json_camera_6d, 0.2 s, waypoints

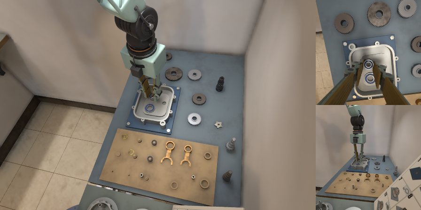R -24 -45 828, 9 53 84, 87 37 -33, 30. Camera 733, -10 -53 -84
{"arm": {"position": [-0.024, -0.045, 0.828], "rotation": [0.480, -0.767, 0.425, 0.872, 0.366, -0.325], "gripper": 0.030}}

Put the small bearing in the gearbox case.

{"arm": {"position": [-0.024, -0.046, 0.829], "rotation": [0.476, -0.769, 0.427, 0.874, 0.361, -0.324], "gripper": 0.021}}
